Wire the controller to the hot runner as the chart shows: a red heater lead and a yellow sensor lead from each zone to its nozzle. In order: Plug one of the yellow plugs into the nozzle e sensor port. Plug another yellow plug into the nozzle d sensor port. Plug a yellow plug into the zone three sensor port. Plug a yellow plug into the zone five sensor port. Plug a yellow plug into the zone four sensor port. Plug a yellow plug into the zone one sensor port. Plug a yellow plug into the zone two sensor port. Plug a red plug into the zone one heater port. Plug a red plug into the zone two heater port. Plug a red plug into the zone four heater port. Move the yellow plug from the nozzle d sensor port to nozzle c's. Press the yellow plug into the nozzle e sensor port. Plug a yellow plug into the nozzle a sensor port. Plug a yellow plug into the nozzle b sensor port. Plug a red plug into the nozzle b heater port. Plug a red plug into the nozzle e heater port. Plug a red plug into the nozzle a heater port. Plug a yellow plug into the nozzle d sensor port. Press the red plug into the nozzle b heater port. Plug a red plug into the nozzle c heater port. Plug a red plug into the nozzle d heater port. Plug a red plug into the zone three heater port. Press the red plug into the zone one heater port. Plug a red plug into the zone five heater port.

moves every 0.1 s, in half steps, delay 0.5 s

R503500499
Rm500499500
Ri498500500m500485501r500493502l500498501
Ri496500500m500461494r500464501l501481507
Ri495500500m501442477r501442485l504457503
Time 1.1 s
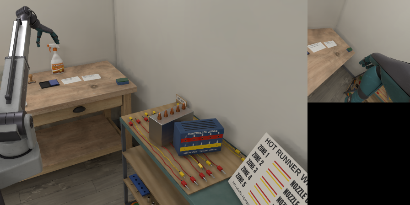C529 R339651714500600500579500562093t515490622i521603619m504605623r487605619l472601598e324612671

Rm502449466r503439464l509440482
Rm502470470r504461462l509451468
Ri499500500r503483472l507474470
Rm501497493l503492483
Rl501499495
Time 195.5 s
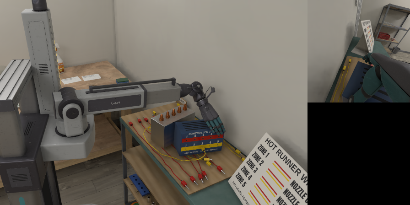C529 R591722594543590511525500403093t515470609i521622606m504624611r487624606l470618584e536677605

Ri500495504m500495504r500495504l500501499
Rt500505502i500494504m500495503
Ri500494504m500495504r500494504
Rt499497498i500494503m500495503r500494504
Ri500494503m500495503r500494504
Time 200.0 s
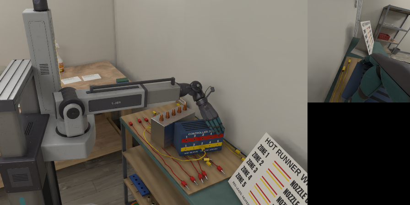C529 R590720593543590510525499403093t515485620i522605618m504603623r487612616l471610592e535676605

hold
R494482498
R494480498r500493503l500498501
R494480498
R496480499
R496480499
R494478498
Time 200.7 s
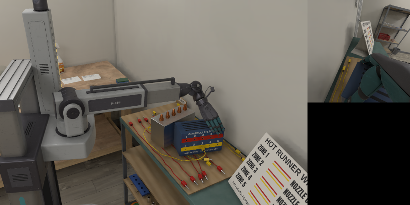C529 R590720593543590511525500403093t515486620i521606618m504604623r487612616l471610592e535676605

hold
hold
hold
hold
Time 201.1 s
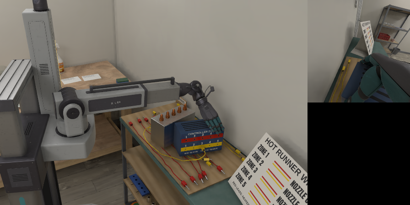C529 R590720593543590511525500403093t515486620i521606618m504604623r487612616l471610592e535675604

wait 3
R494478498
R492476497
hold
R492474497
R489472498
R489472498
hold
hold
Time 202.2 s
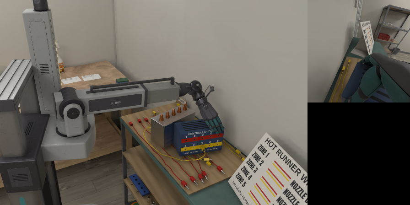C529 R590720593543590511525500403093t515486620i521606618m504604623r487612616l471610592e534675604

R494470498
hold
hold
hold
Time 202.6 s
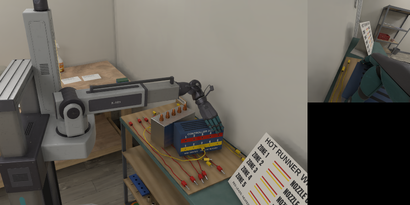C529 R589718593543590511525499403093t515486620i521606618m503604623r487612616l472609593e533674604

hold
hold
hold
R495480504502498501500
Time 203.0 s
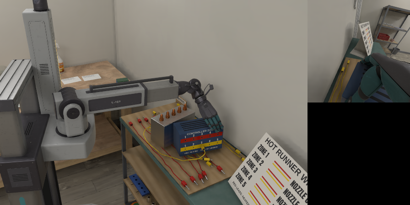C529 R588717593543590511525500403093t514486620i521606618m503604623r487611616l472609593e533673604

R494480508500494500500
R494480513500494500500
R494480515502492501500
R495480514502492501500
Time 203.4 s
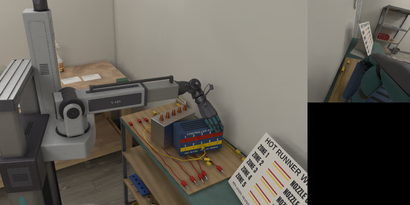C529 R588717593543590511525500403093t514486620i521606618m503604623r487611616l472609593e533673604

R494480513502494501500
R494478513500494500500
R494478513500492500500
R492478512502492501500
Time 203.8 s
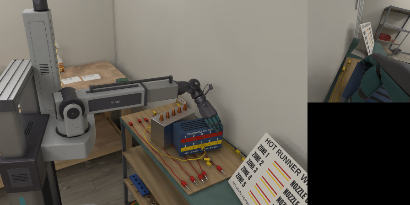C529 R588717594543590512528499404093t514486621i521606618m503604623r487611616l472609593e532673605

R493480510502494501500
R493480510502494501500
R492480512502492501500
R492480512502492501500
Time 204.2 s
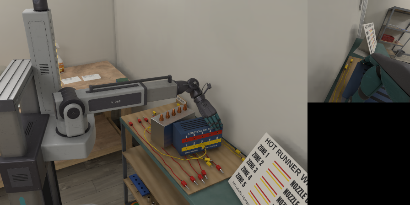C529 R588717597542590514533499406093t513486621i521606618m503604623r487612616l472609593e531673606

R491480513502492501500
R492480512502492501500
R492480512500494500500
R492480512500494500500
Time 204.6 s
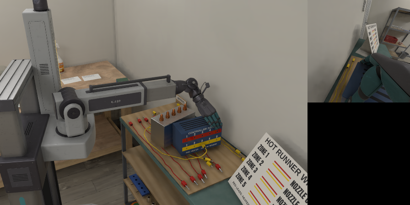C529 R587717600541590516538499407093t514486621i520606618m503605623r487611616l472609593e529673606

R493480510502494501500
R494480506502496501500
hold
hold
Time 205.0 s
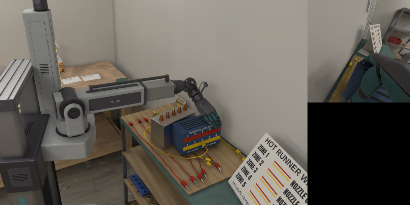C529 R586717603540590519544500410093t514486621i521606618m503604623r487611616l472609593e528673607

hold
hold
hold
Rr501493503l500493505
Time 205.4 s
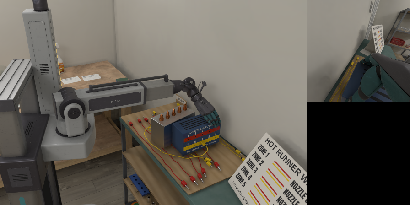C529 R585717605539590520547500412093t514486621i521606618m503604623r487611616l472609593e526673607

hold
hold
Rr501492503l500494504
hold
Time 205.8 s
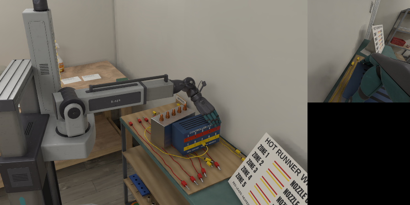C529 R585717605539590521547500412093t513486621i521606618m503605623r487611616l472609593e526673607

hold
R498484499
R500488500
R500490500
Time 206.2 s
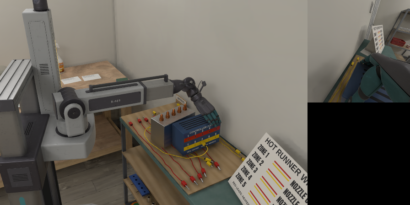C529 R585717605539590520548499412093t513486621i521605618m503604623r487611617l472606595e526673607

R500490500
R498490499
R498490499
R500490500
R498490499
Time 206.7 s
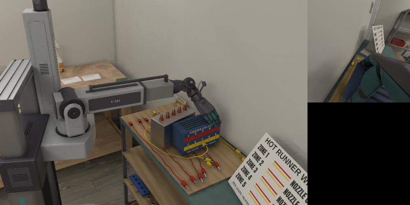C529 R586717605539590520548499412093t514486621i521605618m503604623r487611617l472606596e527673607

hold
R497488498
hold
hold
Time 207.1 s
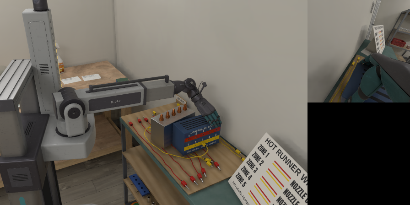C529 R586718606539590520548499412093t514486621i521605619m503604623r487611617l472606596e527674608

hold
hold
hold
R497490498
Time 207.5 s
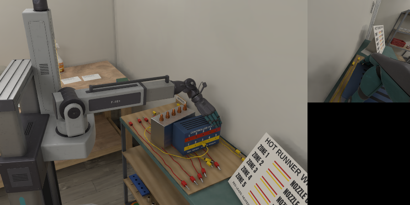C529 R587719606539590520548498412093t514486621i521605619m503604623r487611617l472606596e528675608

R498490499
hold
hold
R497490498
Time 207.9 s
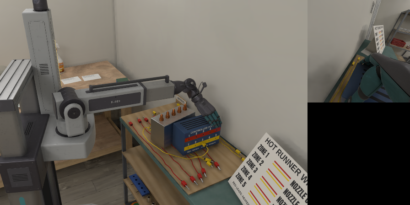C529 R587719606539590520548498412093t514486621i521605619m503604623r487611617l472606596e528675608

hold
hold
hold
hold
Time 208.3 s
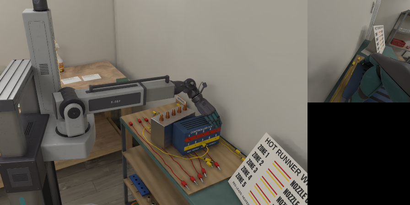C529 R587719606539590519548498412093t514486621i521605619m503604623r487611617l472606596e528675609

R500490493504504501500
R502490487504508501500
R502490482504510501500
R505490479504512501500
R503490478503512502500
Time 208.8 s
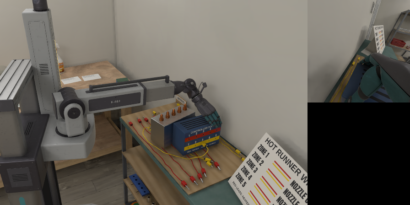C529 R587719606539590519548498412093t514486621i521605619m503604623r487611617l473606596e528675609

R501490481503510502500
R499490480504512501500
R500492478504512501500
R500492478503512502500
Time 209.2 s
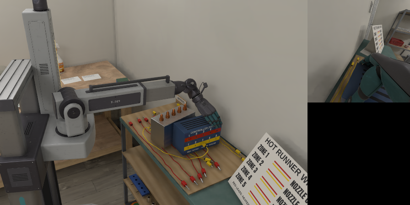C529 R587719605540590518545498411093t514485621i521604619m503603623r488610617l473605596e529675608

R499492477503512502500
R499492477504512501500
R497492476503512499500t500546501m500485501l498496502
R497492476502512501500
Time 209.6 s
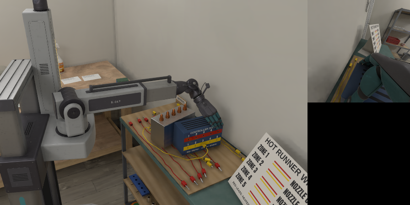C529 R589719602541590517540498409093t515485621i522604619m504603623r488610617l473605596e531675607

R495494475503512502500
R495494475504512501500t498546501l499499501
R494494474502512501500
R494494474502512501500
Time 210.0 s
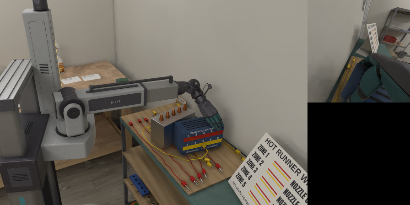C529 R590719599542590514535499406093t517485621i522604619m504603623r488609617l473604596e533674607

R494494474502512501500t496546501l499497502
R494494474502512501500t501545501m500484501r499494502l499495503
R492496473503512502500
R492496473502512501500
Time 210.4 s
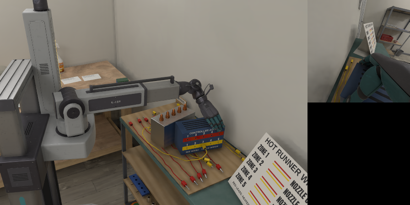C529 R591718596543590512529499404093t518485621i522604619m505603623r488609617l473605596e534674606

R491496474502512501500t498545501l498498501
hold
Rt498545501
hold
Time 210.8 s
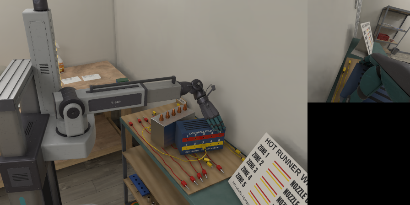C529 R591718593543590509523499403093t519485621i523604619m505603623r488608618l473604597e536674605

hold
hold
R491498489
R492500490
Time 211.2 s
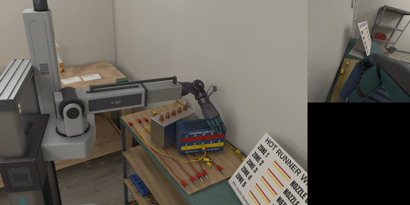C529 R591718591543590507520499402093t521485621i523604619m505602623r488608618l473604597e537674604

R493502488
R495504489
R497506491
R497508491
hold
R497508491
hold
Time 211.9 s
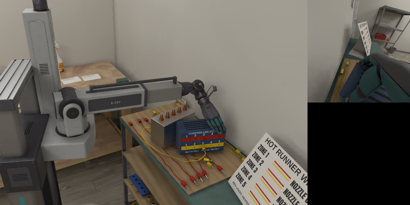C529 R592719591543590507520498402093t521485621i523604619m505602623r488608618l473604597e538674604

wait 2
R498502492
R502508494t502539503i498480504m499488501r499496501l500499501
Rt498512503i500494502m500496501r500499500
Rt501500500i500501500m501500500r501500500l500500499
R494500491t500500499m500501500r500501500l499501499
Rt500501499i500501499r500501499
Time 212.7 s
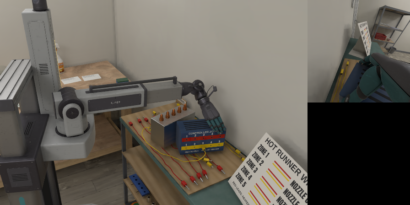C529 R592719591543590507520498402093t521485621i523604619m505603623r488608618l473604597e538675604

Rt499502500i500502499m500502500r500502499
Rt498501500i500504498m500503499r500504498l500503498
Rt496499498i500509495m500508496r499507496l500506496
Rt496498496i499509494m499511493r499510493l499508493
